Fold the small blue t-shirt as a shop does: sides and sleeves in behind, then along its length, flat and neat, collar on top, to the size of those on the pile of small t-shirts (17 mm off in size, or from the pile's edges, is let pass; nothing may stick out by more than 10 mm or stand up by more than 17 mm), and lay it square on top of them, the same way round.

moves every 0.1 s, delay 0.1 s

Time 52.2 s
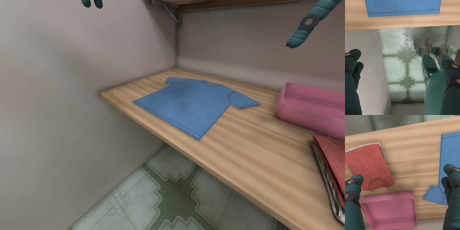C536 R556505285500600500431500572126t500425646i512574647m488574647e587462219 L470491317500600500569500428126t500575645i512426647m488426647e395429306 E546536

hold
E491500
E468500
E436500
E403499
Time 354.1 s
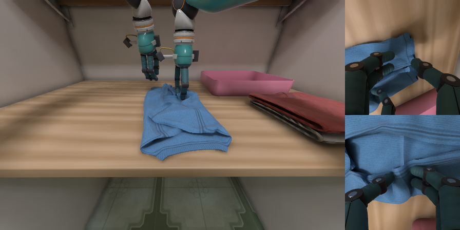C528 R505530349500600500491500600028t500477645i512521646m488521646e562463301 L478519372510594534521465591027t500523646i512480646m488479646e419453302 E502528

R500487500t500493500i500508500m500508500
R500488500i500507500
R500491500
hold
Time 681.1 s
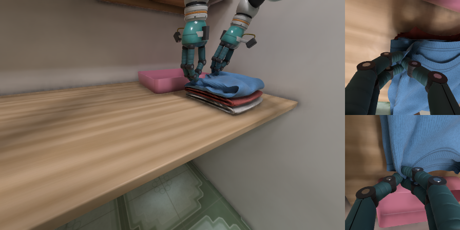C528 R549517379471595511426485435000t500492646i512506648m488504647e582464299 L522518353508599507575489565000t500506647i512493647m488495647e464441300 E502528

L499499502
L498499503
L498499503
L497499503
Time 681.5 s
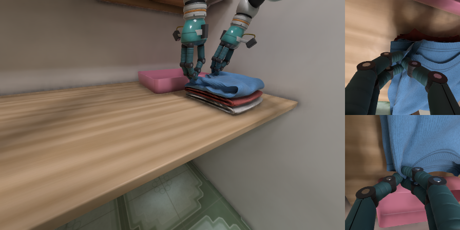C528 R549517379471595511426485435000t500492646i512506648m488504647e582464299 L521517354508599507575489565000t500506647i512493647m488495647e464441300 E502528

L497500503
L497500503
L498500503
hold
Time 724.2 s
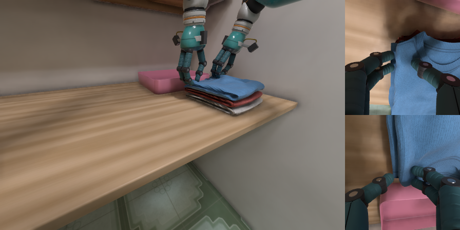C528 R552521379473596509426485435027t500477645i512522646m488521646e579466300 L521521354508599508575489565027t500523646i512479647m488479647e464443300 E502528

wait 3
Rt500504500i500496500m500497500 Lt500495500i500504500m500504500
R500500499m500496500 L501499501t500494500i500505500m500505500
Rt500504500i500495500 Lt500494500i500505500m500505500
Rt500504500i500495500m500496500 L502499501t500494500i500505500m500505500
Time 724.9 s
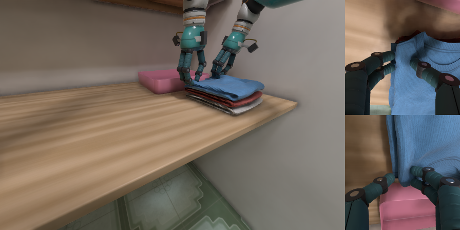C528 R552521379473596509426485435023t500480645i512519646m488520646e580466300 L521521354508599508575489565021t500519646i512481647m488482647e464443300 E502528

Rt500504500i500495500m500496500 Lt500494500i500505500m500505500
R499500499t500504500i500495500m500496500 L501499501t500494500i500505500m500505500
R499499499t500504500i500495500m500496500 Lt500494500i500506500m500505500
Rt500504500i500495500m500496500 Lt500494500i500506500m500505500
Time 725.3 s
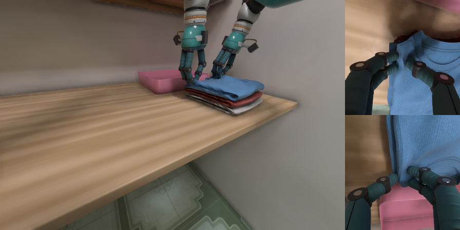C528 R552521378473596509426485435013t500485645i512514647m488515646e580466299 L522521354508599508575489565007t500511646i512487647m488488647e465443300 E502528

Rt500504500i500495500m500496500 Lt500494500i500506500m500505500
Rt500504500i500495500m500496500 Lt500494500i500506500m500506500
Rt500504500i500494499m500496500 Lt500493499i500507499m500506499
Rt500505500i500494499m500496500 Lt500497499i500508499m500507499
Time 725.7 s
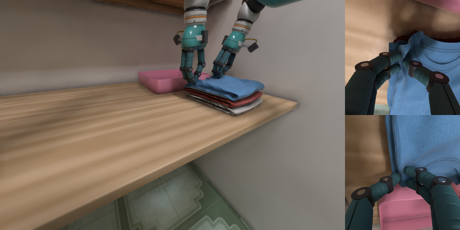C528 R552521378473596509426485435004t500489645i512509647m488511646e580466299 L522521354508599508575489565000t500508647i512491648m488491648e465443300 E502528

Rt500505500i500494499m500496500 Li500508498m500508499
Rt500505500i500494500m500495500 Li500504498
Rt500506499i500494499m500495500 Lt500487495i500509496m500508496
Rt500502499i500493499m500494500 Lt500480491i500513494m500512494
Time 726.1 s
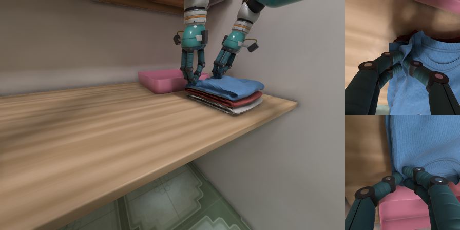C528 R552521378473596509426485435000t500491647i512507648m488508647e580466299 L522521354508599508575489565000t500510648i512493648m488494649e465443300 E502528

Ri500496498m500493499 Lt500476487i500517491m500515491
Rt500506497i500494497m500496498 Lt500477488
Rt500514494i500489495m500492496 L500500501
R500500500t500520491i500485493m500488493
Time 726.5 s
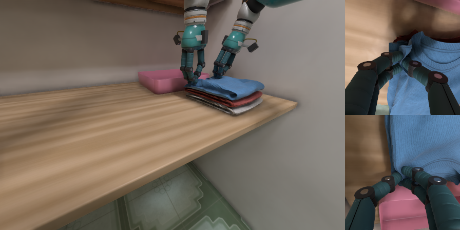C528 R552521378473596509426485435000t500490647i512506648m488506648e580466299 L522521354508599508575489565000t500507647i512493648m488494647e465443300 E502528

R500499500t500522489i500483491m500485492 L501499500i500517492
R500499499i500483492 L501498499
R500497499m500486493 L501497499
R501496499 L501496499
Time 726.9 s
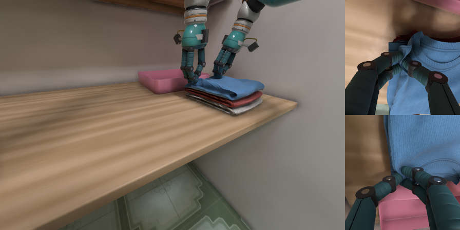C528 R552521378473596509425485435000t500492646i512506648m488505647e581466299 L522520354508599508575489565000t500507647i512493648m488494647e465443300 E502528

R501495499 L501495499
R502495499 L501494499
R502495499e503494500 L501495499
R501495499e503494500 L501495498
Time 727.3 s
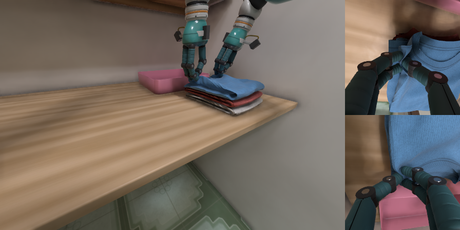C528 R553518378473596509426485435000t500492646i512506648m488505647e582465299 L522518354508599508575489565000t500507647i512493648m488494647e465442300 E502528

R500496499
hold
hold
hold
R501499500 L500498500
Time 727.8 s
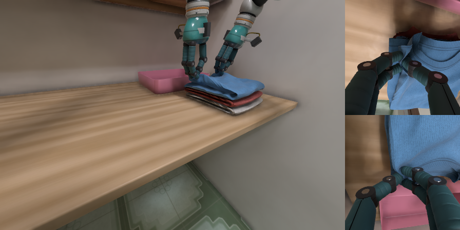C528 R553517377473596509426485435000t500492646i512506648m488505647e583463299 L522517354508599508575489565000t500507647i512493648m488494647e465441300 E502528

R501497500 L501497499
R501495499499500499500 L501495498
R501494499 L501495497
R501493499500500499500 L501494497
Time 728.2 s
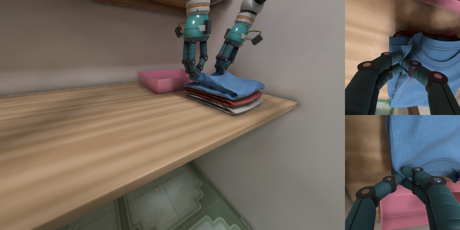C528 R553516377474596508425485435000t500492646i512506648m488505647e583462299 L523515353508599508575489565000t500507647i512493648m488494647e465440300 E502528

R502493498500500499500 L502495497
R503494496499500499500 L502495497e502493498
R503496496499500498500 L502495496
R503497496499500498500 L503496495
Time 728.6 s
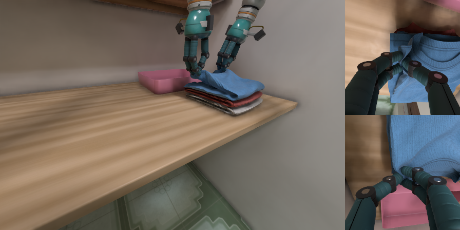C528 R554513376476597507425486435000t500492646i512506648m488505647e584461298 L524513352508599508575489565000t500507647i512493648m488494647e465438299 E502528

R503498495 L503498494499500500500
R504496495499500499500 L504497495
R506496493499500498500 L505497495
R506497493499500498500 L506498494
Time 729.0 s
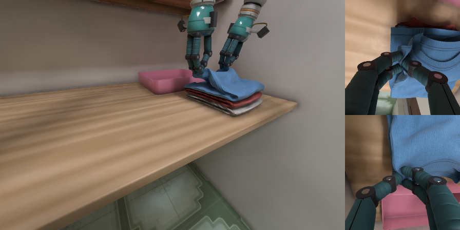C529 R552515370478597506425487435000t500492646i512506648m488505647e583463294 L521515345508599507575489566000t500507647i512493648m488494647e462440294 E502528

R505499493498500498500 L506498493
R505499494498500498500 L506499493
R505499494499500498500 L505499494
R505500494499500498500 L505500495
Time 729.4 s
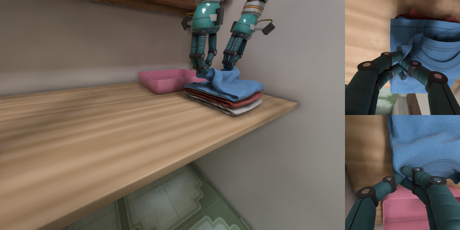C529 R554514367481598504425488435000t500492646i512506648m488505647e586462293 L524514342508599507575489566000t500507647i512493648m488494647e463438293 E502528

R505501494498500498500 L505501495
R504501495498500498500 L504502495
R503501495498500498500 L503502495
R502502495 L504502495
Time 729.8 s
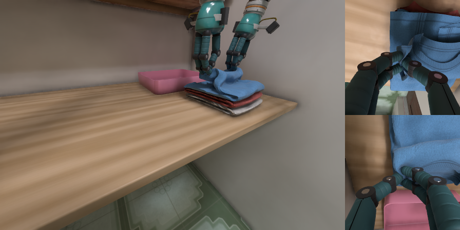C529 R556515365484599502424489436000t500492646i512506648m488505647e588462292 L526515340508599507575490566000t500507647i512493648m488494647e464438293 E502528

R503503496499500498500 L504502496
R503503497 L503502496
R502502497499500499500 L502502497
L501501498
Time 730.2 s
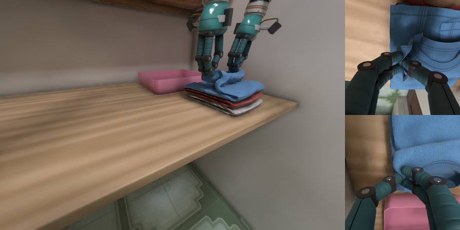C529 R558516363486599500424489436000t500492646i512506648m488505647e589462292 L527516338508599507575489566000t500507647i512493648m488494647e464438292 E502528

hold
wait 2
R501499499 L501499499
R502497498 L503498497
R503497497499500499500 L504498495
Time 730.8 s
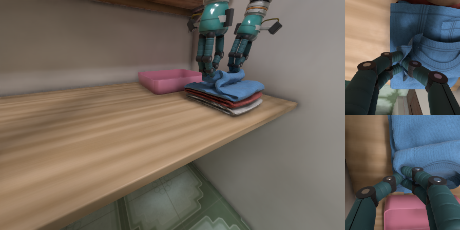C529 R558516362486599500424489436000t500492646i512506648m488505647e590462292 L528516338508599507575489566000t500507647i512493648m488494647e465438292 E502528

R503497496 L504498494
R503497495499500499500 L504498494
R504498494 L504498494
R505498494499500499500 L504499494
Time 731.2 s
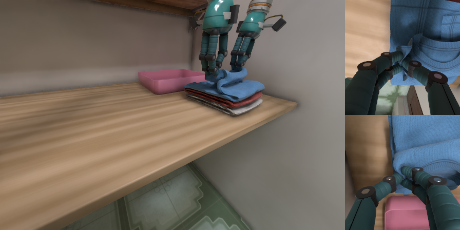C529 R559514361488599498424490436000t500492646i512506648m488505647e591461291 L529515336508599507575489566000t500507647i512493648m488494647e465436291 E502528

R505499494 L504499494
R505499495499500499500 L504499494
R505500495 L505500494
R505500494499500500500 L505501493
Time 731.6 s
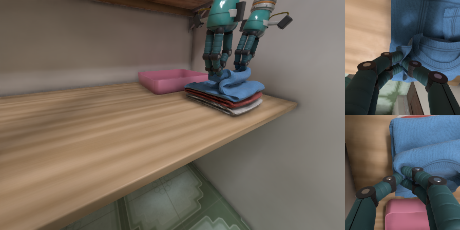C529 R561514358489599497424490436000t500492646i512506648m488505647e594461290 L531514333508599507575489566000t500507647i512493648m488494647e466435291 E502528

R505501494499500500500 L504501493
R505500494 L503501494
R505500495 L503501495
R504500496499500500500 L503501496
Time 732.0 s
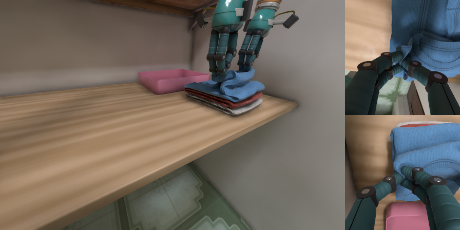C529 R564514356489599496423489436000t500492646i512506648m488505647e597461288 L533515330508599507575489566000t500507647i512493648m488494647e467434290 E502528

R502501497 L503501497
R501500498
L501500499
hold
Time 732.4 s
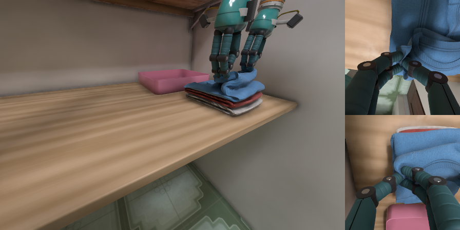C529 R565514354489599496423489437000t500492646i512506648m488505647e599461287 L534515329508599507575489566000t500507647i512493648m488494647e468434290 E502528

R500500500 L500500500
hold
Rt500520490
R501500501t500511493i500492495m500494496
Rt500495498i500507498m500508499
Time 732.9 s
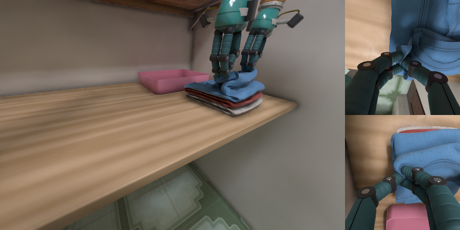C529 R565514354489599495423489437000t500492646i512506648m488506647e599461287 L534515329508599507575489566000t500507647i512493648m488494647e468434290 E502528

R502501501t500484499i500517499m500518500
R502502501t500481500i500519500m500520501
R502502501m500515501
R502501501t500494500i500507500m500506500
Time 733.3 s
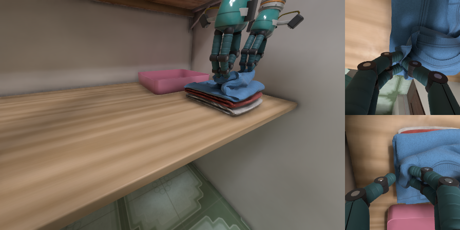C529 R566515355489599495423489437027t500477645i512521647m488521647e599461287 L534515329508599507575490566000t500507647i512493648m488494647e468434290 E502528

hold
hold
hold
R499497500500500499500 L500500500501500499500
R499494501e498494501 L500500500502500498500
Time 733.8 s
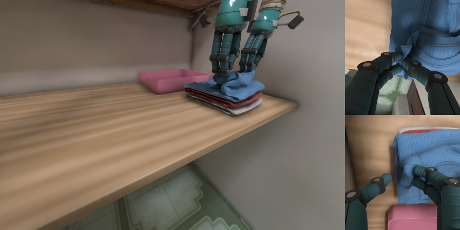C529 R566514355490599495423489437034t500474645i512525647m488524647e598461287 L534515329508599508575489566000t500507647i512493648m488494647e468434290 E502528

R499492501e499492500 L500499500502500498500e496494498
R501492500 L499499499502500497500
R501491500 L500498500502500497500
R500492500501500500500 L499501500502500497500
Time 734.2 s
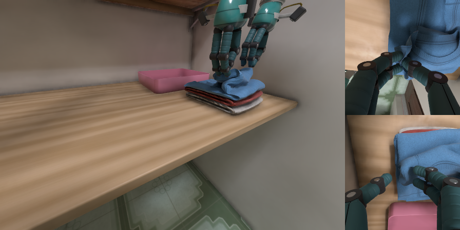C528 R570507359490599496423490437034t500474645i512525647m488524647e601455291 L538511333512599510575484565000t500507647i512493648m488494647e469428294 E502528

R499492501 L500501500503500497500
R500493500500500499500 L500500500503500497500
L500500500502500498500
R500499500
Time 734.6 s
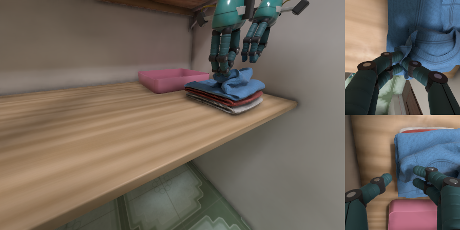C528 R570504359491600496423491437034t500474645i512525647m488524647e601453291 L538511333516598514574479564000t500507647i512493648m488494647e467426294 E502528

hold
hold
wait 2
R500499501t500496500i500504500m500505500 L499500499501500498500
R499497501501500500500t500487500i500513500m500513500 L499500499503500497500
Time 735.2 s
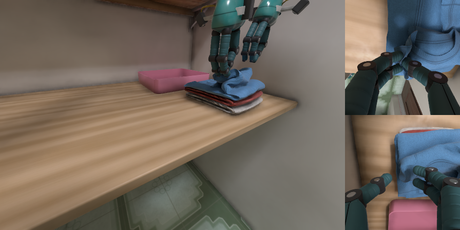C528 R570504359491600496423491437034t500474645i512525647m488525647e601453291 L538511333517598515574478564000t500507647i512493648m488494647e467426294 E502528

R496496501501501499500t500486500i500514500m500515500 L499499500504500496500
R494496502501501499500t500489500m500511500 L499499499503500496500
R489497503501501500500 L499500499503500496500
R486497503501501500500 L499500500504500496500
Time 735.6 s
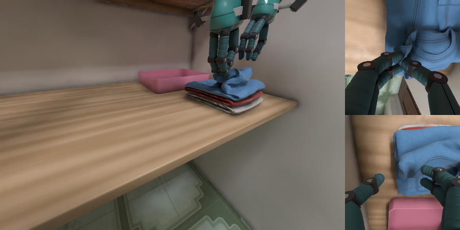C528 R567502360492600498422492438062t500460645i512538647m488539647e599452292 L538511333523595520572470562000t500507647i512493648m488494647e463423293 E502528

R484497503501501499500 L499500499504500496500
R482498503501502499500i500501500 L500500499504500496500
R482499502 L500501500504500495500
R482500502502501499500 L499501500503500495500
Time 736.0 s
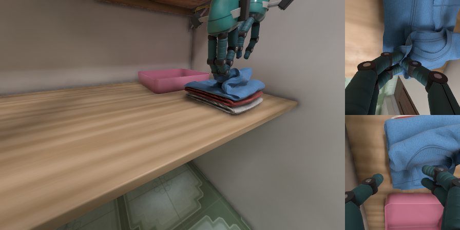C528 R560501361493600499421494439063t500459645i512539647m488539647e596452293 L538511333528593525570462561000t500507647i512493648m488494647e462420292 E502528

R481502500502501499500 L499501500503500495500
R480505499501501499500 L499500500504500496500
R479507499501501499500 L499500499503500497500
R479509499501501499500e490500504 L499500499502500498500
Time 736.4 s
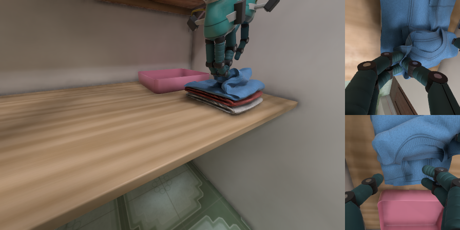C528 R552503361494600501420496441063t500459645i512539647m488539647e593453295 L537511333534589530567454558000t500507647i512493648m488494647e461418290 E502528

R480511498501501499500 L500500500e497500501
R483511499501502499500 Le496503503
R488513499 Lm500514493
R492511498501501499500
